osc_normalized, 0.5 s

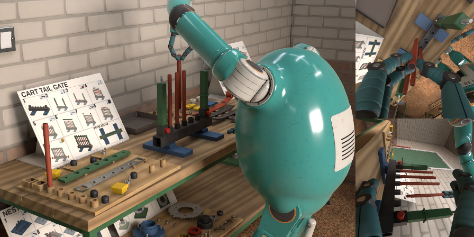R 287 -174 962, 23 95 21, -24 -16 96, 126, tips 0 -75 146, 12 74 147, -12 74 147. L 483 -62 1194, 5 2 -100, -85 -52 -5, 1, tips 0 10 144, 12 -12 146, -12 -6 145. Base. Camera -721 1568 1523, 58 -77 -28, -80 -60 -1

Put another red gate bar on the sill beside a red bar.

[0.000, 0.000, 0.000, 0.000, 0.000, 0.000, -1.00, 0.000, 0.000, 0.000, 0.000, 0.000, 0.000, 0.000, 0.000, 0.000, -0.238, -0.081, -0.012, 0.000, 0.000, 0.000, 1.00, 0.000, 0.000, 0.000, 0.000, 0.000, 0.000, 0.000, 0.000, 0.000, 0.000, 0.000, 0.000]
